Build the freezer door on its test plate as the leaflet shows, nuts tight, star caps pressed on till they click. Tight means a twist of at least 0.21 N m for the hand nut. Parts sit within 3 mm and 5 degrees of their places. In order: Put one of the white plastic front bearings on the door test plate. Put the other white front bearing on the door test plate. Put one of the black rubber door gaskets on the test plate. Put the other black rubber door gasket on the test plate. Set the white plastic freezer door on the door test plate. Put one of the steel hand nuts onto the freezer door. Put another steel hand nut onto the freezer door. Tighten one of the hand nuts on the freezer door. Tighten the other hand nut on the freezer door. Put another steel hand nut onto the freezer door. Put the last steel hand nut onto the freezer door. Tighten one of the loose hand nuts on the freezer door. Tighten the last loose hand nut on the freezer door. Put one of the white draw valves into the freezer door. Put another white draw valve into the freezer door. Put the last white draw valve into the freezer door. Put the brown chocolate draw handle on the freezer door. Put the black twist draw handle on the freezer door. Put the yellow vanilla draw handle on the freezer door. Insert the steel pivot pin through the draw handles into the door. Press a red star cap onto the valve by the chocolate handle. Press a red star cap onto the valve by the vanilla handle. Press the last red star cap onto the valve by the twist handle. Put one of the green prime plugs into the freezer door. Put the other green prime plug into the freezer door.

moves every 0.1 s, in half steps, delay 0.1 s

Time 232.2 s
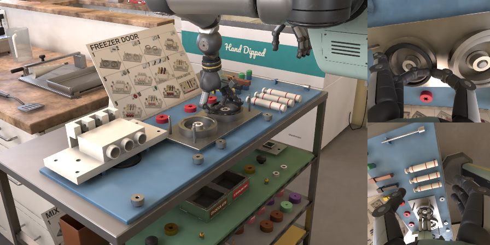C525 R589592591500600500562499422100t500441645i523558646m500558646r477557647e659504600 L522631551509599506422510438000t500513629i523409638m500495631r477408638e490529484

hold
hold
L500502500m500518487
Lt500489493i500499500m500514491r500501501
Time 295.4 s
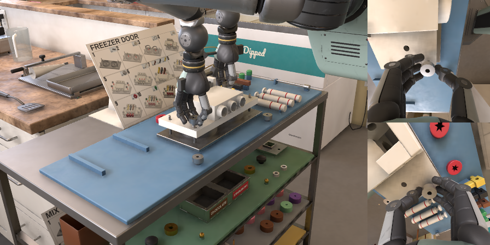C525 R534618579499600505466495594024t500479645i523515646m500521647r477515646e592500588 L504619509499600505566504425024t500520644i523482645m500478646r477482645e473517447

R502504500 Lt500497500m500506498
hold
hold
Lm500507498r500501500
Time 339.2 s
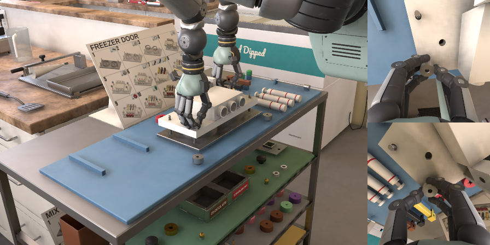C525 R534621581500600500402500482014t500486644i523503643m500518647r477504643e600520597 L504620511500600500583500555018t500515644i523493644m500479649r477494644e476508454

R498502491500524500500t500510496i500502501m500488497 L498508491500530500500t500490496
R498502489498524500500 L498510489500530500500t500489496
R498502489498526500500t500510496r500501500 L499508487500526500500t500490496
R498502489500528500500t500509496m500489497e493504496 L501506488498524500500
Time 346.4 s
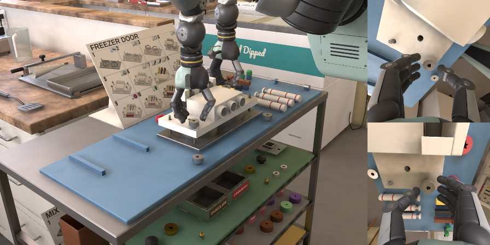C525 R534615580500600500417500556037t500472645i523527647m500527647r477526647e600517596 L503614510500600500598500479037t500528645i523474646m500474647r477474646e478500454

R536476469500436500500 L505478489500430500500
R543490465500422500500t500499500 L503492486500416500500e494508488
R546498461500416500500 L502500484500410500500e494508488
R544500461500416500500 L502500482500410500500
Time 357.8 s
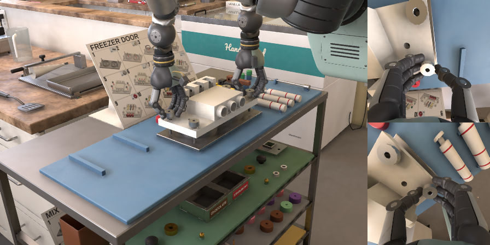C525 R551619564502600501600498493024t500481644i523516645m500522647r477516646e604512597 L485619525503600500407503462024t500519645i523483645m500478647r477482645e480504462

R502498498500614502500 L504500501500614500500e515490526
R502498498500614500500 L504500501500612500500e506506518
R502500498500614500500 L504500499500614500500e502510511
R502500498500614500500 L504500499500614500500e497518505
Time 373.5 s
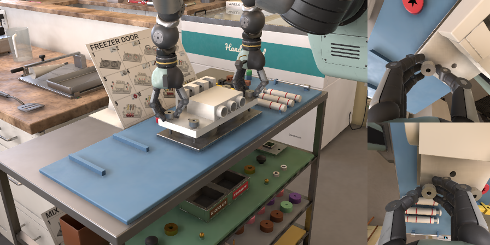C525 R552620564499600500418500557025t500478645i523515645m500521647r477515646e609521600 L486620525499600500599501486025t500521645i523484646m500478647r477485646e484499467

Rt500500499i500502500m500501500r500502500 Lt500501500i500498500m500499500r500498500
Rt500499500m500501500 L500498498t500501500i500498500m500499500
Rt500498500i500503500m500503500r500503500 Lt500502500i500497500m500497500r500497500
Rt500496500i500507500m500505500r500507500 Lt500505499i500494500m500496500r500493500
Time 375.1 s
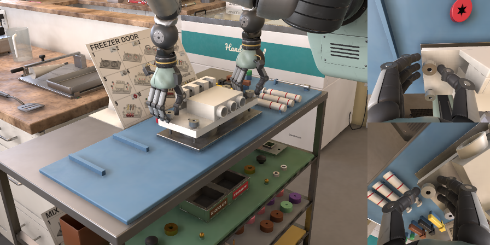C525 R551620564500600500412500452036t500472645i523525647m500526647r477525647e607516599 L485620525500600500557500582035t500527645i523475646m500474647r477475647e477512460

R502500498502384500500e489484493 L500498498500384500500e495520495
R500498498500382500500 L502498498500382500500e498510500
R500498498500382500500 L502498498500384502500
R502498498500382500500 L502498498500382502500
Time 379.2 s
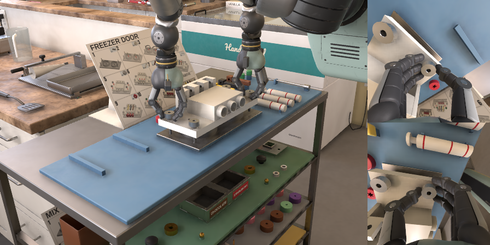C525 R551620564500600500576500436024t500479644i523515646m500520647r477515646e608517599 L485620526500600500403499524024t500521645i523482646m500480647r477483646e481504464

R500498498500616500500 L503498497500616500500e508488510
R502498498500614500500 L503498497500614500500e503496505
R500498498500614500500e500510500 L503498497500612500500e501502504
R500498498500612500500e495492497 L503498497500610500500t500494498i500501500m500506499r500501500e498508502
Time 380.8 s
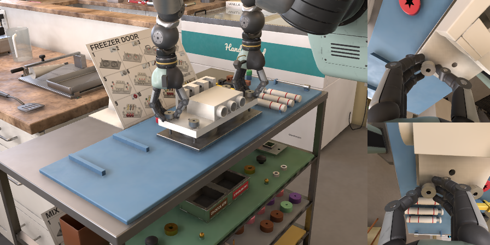C525 R551620564500600500418500558026t500477644i523515646m500521647r477515646e609523600 L486620525500600500599500485025t500522645i523483646m500478648r477484646e484498467

Rt500499500m500501500 Lt500501500r500498500
Rt500498500i500503500m500503500r500503500 Lt500503500i500497500m500498500r500497500
Rt500495500i500504500m500504500r500504500 Lt500506499i500494500m500495499r500493500
Rt500496500 Lt500505499m500496499r500493500
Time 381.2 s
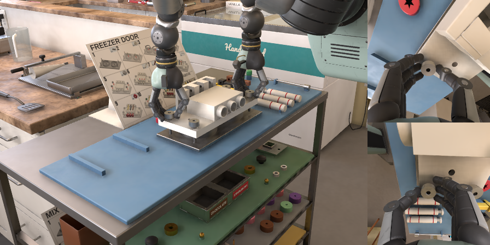C525 R551620564500600500418500557031t500475645i523518646m500523647r477518646e609523600 L485620525500600500599500485031t500525645i523479646m500476647r477481646e484499467

Rt500498500i500506500m500503499r500506500 Lt500503500i500495500m500498499r500494500
Rm500501499 Li500497501
Ri500504501r500504501 L503498497
R502498498500496500500 L503498497500496500500e494512499
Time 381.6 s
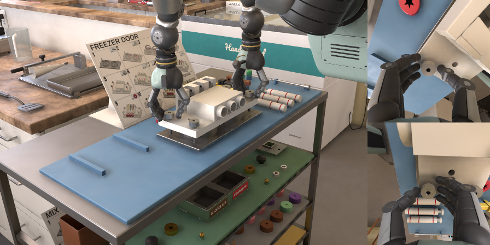C525 R551620564500600500418500557035t500473645i523524646m500525646r477524646e609523600 L486620525500600500599500485036t500528645i523474647m500474647r477475646e484499467

R502496498500460500500e496488499 L502496498500460500500e481534485
R500494498500412500500i500501500r500501500 L500494498500412500500
R499494496500388500500 L499496496500388500500
R502498498500382500500e495482497 L501498496500382500500
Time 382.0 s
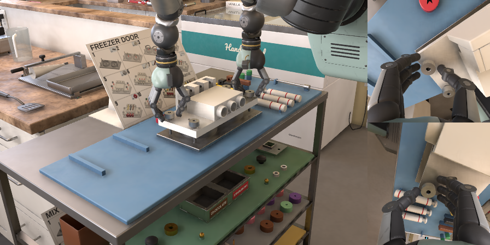C525 R551620564500600500401500517035t500473645i523525647m500525646r477525647e609521600 L486620525500600500596500529036t500528645i523474647m500474647r477475646e481504464

R502500498500382500500 L502500498500382502500
R502498498500382500500 L502500500500382502500
R502498498500382500500e495482497 L502500500500382500500
R500500498500382500500 L500500498500382500500
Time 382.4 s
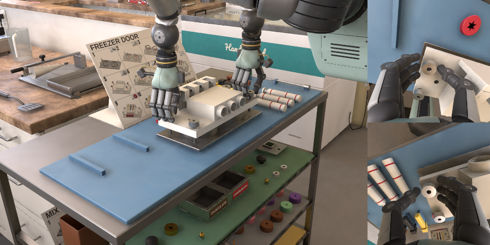C525 R552620564500600500425500434035t500473645i523525646m500525646r477525647e608517599 L486620525500600500537500593036t500528645i523474647m500474647r477475646e478510461

R500498498500382500500e491480494 L500500498500382500500e493524494
R500498498500384500500 L500500498502384500500
R502498498500382500500 L502498498502384500500e497520497
R502500498500382500500 L503498497500382500500
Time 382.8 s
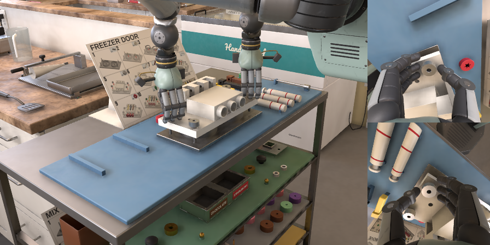C525 R551620564500600500517500401035t500473645i523525646m500525646r477525647e606512598 L485620525500600501441499581036t500528645i523474647m500474647r477475646e476517458

R502498498500382502500e492478492 L502498498500382500500
R502498498500384502500 L502500498500384500500e498516500
R500498498502382500500 L500500498500382500500e501504504
R503498497502382500500 L502498498500382500500e500502502
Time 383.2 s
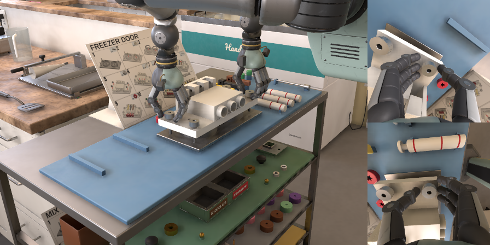C525 R551620564500600500587500451035t500473645i523525646m500525646r477525647e604507596 L485620525500600500400500505036t500528645i523474647m500474647r477475646e475520458

R502498498500380500500 L502498500500382500500e500508502
R502498498500382500500 L502498498500382500500e503498507
R500498498500382500500e498504502 L502498498500380500500
R500498498500382500500 L502498500502382500500e503496507
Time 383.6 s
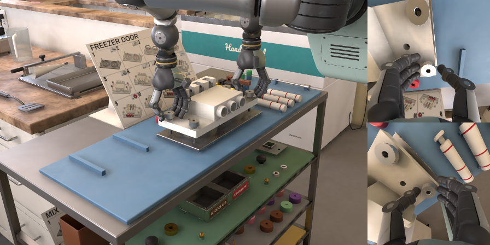C525 R551620564500600500592500539035t500473645i523525646m500525646r477525647e603504595 L485620525499600500435500424036t500528645i523474647m500474647r477475646e476521458

R502500500500382500500 L502502498500382500500
R500498500500382500500e498504500 L502498498500382500500e499500504
R502500498500384500500 L501500496502384500500e500498500
R502502498500382500500i500499500m500499500r500499500 L500500498502382500500t500499500i500502500m500501500e500504500
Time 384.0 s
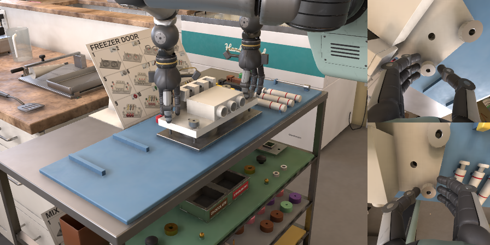C525 R551620564500600500528500596035t500473645i523525646m500525646r477525647e603504595 L485620525499600500518500402036t500528645i523475647m500474647r477475646e476520458

R502502498500380500500t500504500i500496500m500496500r500496500 L502500498500380498500t500496500i500505500m500504500r500504500e498512500
R500500498500386502500i500495500m500495500r500495500 L503502497500386498500t500495500i500506500m500505500
R500500498500424502500t500504500i500495500m500495500r500495500 L501502496500424500500t500495500i500506500m500505500r500504500
R503500497500470500500t500504500i500495500m500495500r500495500 L500500498500470502500t500495500m500505500r500504500
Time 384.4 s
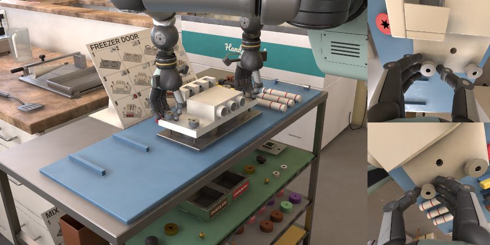C525 R551621564500600500452500588028t500476645i523521646m500521646r477521647e601500593 L485621525500600500582500442028t500524645i523480647m500478647r477478646e475524457

R502498498t500504500 Lt500495500m500499500r500504500
Rt500504500 Lt500499500m500501500r500500501
Rt500502500 Lt500495499i500504499m500503499r500501500
Rt500509497i500495498m500495498r500495498 Lt500489496i500508498m500508498r500505499
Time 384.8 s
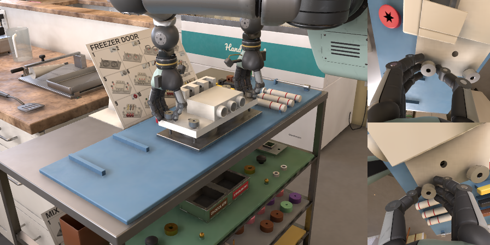C525 R551621564500600500450500587022t500479645i523518646m500519647r477518646e601500593 L485621525499600500583500445024t500520645i523483647m500479647r477480647e475524457

Rt500517493i500491497m500490497r500490497 Lt500481492i500511496m500512496r500510496
Rt500521490i500489496m500487496r500488496 Lt500479490i500511496m500514496r500511496
R500498500500504500500t500520491r500492497 L500498498500504500500i500508497m500515495r500508497
R500498502500540500500i500494498m500485495r500495498 L500498500500540500500t500482492m500516495
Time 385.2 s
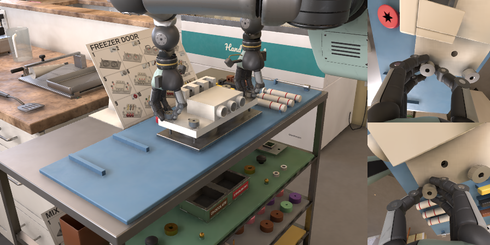C525 R552621563500600500451500587016t500485642i523508643m500519647r477507643e601500593 L486621525500600500582500443016t500514642i523495643m500480646r477491643e475524457

R499498504502588500500t500516493m500483494 L498498502500586500500i500503499m500517494e503480507
R499500504502614500500t500517492i500498500m500484495r500498500 L497500503500612500500t500483493m500516495r500502500
R499500504500618500500 L497500503500618500500i500501500e505474507
R501500504500620500500t500517492 L499500506500620500500t500483492i500501500
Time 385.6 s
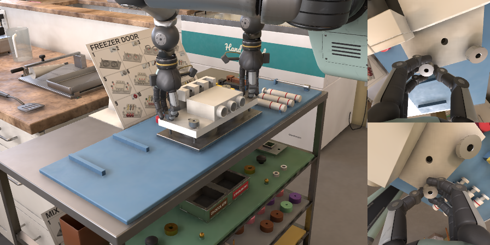C525 R551620563500600500524500597016t500487642i523505642m500520647r477504642e603505595 L485621524500600500522500402015t500512642i523497642m500479647r477493643e476519458

R503502507500620500500i500499500r500499500e510524510 L501500506500620500500i500501500m500518495r500501500
R505502507500622500500t500516493m500482494 L501500506500622500500r500501500
R507504506500622500500i500499500r500499500 L503500507500622500500i500501500e511472517
R509504504500618500500 L506500508500620500500
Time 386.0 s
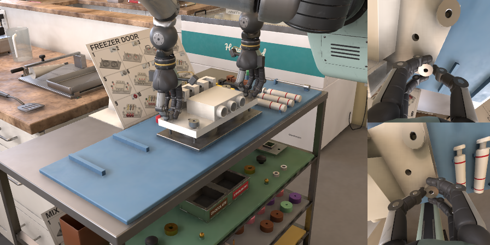C525 R550620563499600500591501541016t500488642i523504642m500521648r477504642e605510597 L484621524500600500437500422016t500511642i523498642m500478648r477494643e477513460

R510506502498618500500t500516493i500499500r500499500e503520505 L509500506500620500500t500485493
R510504500498620500500 L509500504500620500500
R511504498500622498500 L510500502500622500500t500485494i500500501m500518495e516472522
R511504496500620498500t500515493 L512500501500622500500t500486494i500499501r500499501e517470522
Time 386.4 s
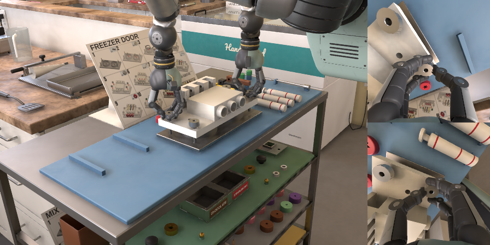C525 R550620564500600500589500454015t500488642i523503642m500521648r477503642e606513598 L484621526500600501400500501015t500512643i523499642m500479648r477495642e479507463

R509504496500618500500t500514494 L511500498500620500500m500517495e517474522
R509502496500616500500i500501501m500482495r500501501 L511500496500616500500t500486494e513486517
R508500494498614500500t500514494 L509500496500614500500t500487494m500515495e508496512
R506502493500590500500t500514494m500483495 L510502494500590500500t500487495i500499501r500499501e502504509
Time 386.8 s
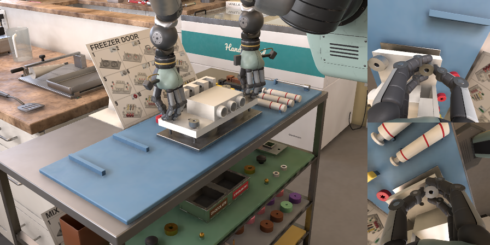C525 R551620565500600500521500402016t500487643i523504643m500520648r477503643e608518600 L485621526500600501437500578016t500513643i523498643m500480648r477494643e482502465

R504504493500554500500t500513494 L508504494500554500500t500488495i500498501e497514503
R502504492500534500500t500512495i500501500r500501500 L506504493500536500500i500498501m500514496e492522498
R500504492500530500500m500485495 L506506493500532500500t500489495r500499500e492524498
R500504492500530500500i500501501r500501501 L506508493498530500500t500489496e492526498
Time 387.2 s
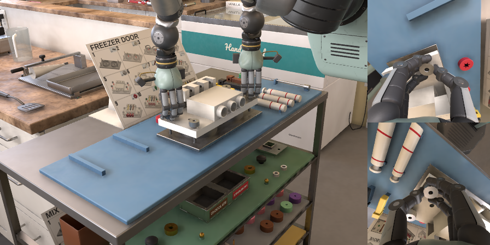C525 R551620565500600500488500401016t500486643i523504643m500520648r477504643e608519600 L485620526500600501466499594016t500514644i523496644m500480648r477493644e481505464

R499504494500528500500 L504508493498530500500i500498500e492528498
R499504494500528500500 L504506493498530498500i500499500e491524494
R500504492500530500500 L504506493498530498500e493524496
R500504492500530500500t500512496m500485496 L504508493500530500500i500501500e496520501
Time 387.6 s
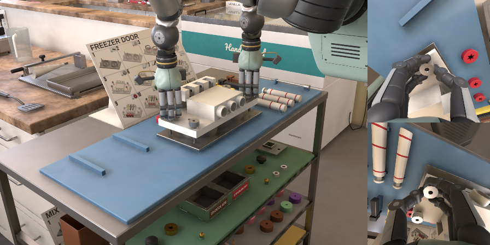C525 R552621565500600501467501406016t500486643i523505644m500520648r477505644e608520600 L486621526500600500488500599016t500514644i523495644m500480648r477492644e479509463

R500506492498528502500t500511496 L502508492500528500500m500513496
R500506492500528502500 L502506492498528500500i500499500
R499504494500530500500i500501500m500486496r500501500 L502506492498530500500t500490496i500500501
R497504493500530500500t500511496m500487496e494498499 L502508492498530500500r500499500
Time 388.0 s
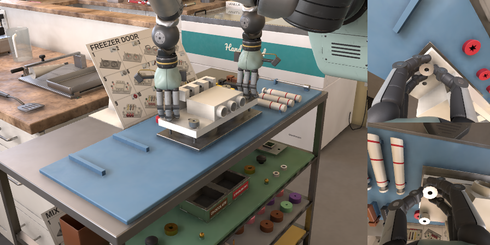C525 R552621564500600500447500415016t500485644i523505644m500519648r477505644e608521600 L486620526500600500509500600016t500513644i523495644m500480648r477492644e479508463

R497504493500530500500e491486496 L502508492500530500500m500513496
R497506493500530500500 L502508490500530498500
R497506493500530500500 L500506490498530498500e496516499
R497504495500528500500t500512495 L500508492498530500500t500489496i500499499e496520501
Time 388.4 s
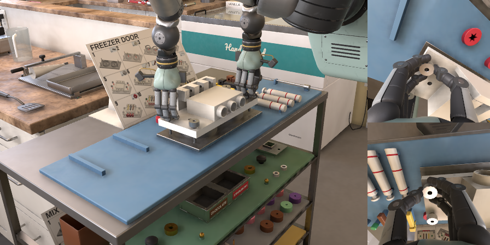C525 R552621564500600500430500429017t500484644i523506644m500519648r477506644e608519600 L486620526500600501531499595017t500514644i523495645m500480648r477491644e479508463

R497504495500528500500t500513495m500487496 L502508492498530500500i500500499r500501500
R497504495500530502500i500499500e498502500 L500508492498530500500m500514496
R497504495500530502500t500513495m500486496r500499500 L500508492500530500500t500488495i500501500
R497504495500530500500 L499506494500530500500
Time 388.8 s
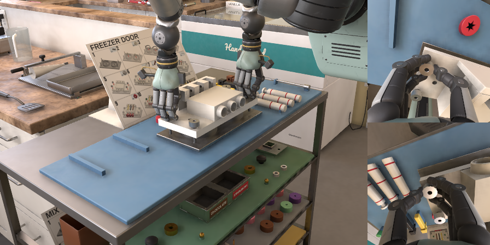C525 R552621564500600500416500446017t500485644i523505644m500519648r477506644e608519600 L486621526500600500551500586017t500513644i523496644m500479648r477492644e480508463

R497504495500530500500t500514495 L498506491498528500500e500506502
R497504497500530500500t500513495 L497506493500528500500e495518497
R495504497500530500500m500486496 L498508491500530500500
R495504495500530500500t500511496i500501500r500501500 L498508491500530500500
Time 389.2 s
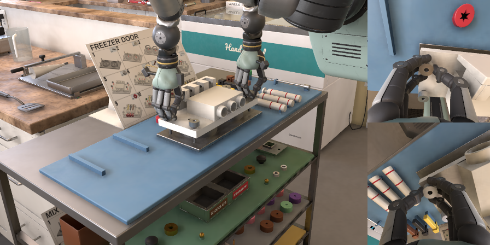C525 R552621564500600500406500465017t500485644i523505644m500519648r477505644e608521600 L486621526500600500569500573017t500513643i523496644m500478648r477492644e479509463

R495504497500530500500m500487496 L498508491498530500500i500499500
R497506497500530500500e496498499 L497506493498530500500m500515496
R497506497500530500500e491484496 L498506491500530500500
R497504497500532500500t500513495 L495506493500530500500e498508500
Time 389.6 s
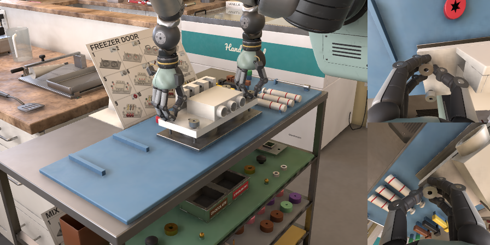C525 R552621564500600500401500483016t500485644i523506644m500519648r477506644e608521600 L486621526500600500581500559016t500513643i523496644m500479648r477492644e480508463

R497504497502532500500i500499500m500486496r500499500 L495508493500530500500e495518497
R497504497502532500500 L495508493500532500500i500501500e496518499
R495504497500530500500t500513495 L495508493500532502500
R496506499500530500500 L495508493500530500500
